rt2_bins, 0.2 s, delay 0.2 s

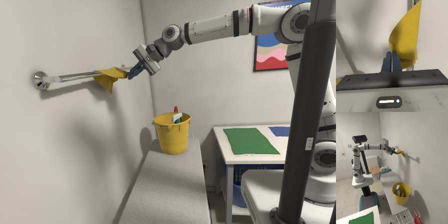R 177 652 1450, 0 84 -55, 0 55 84, 3. Camera -470 416 1492, 94 14 -30, 12 -99 -9

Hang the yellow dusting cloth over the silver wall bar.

0 128 128 128 128 128 128 242
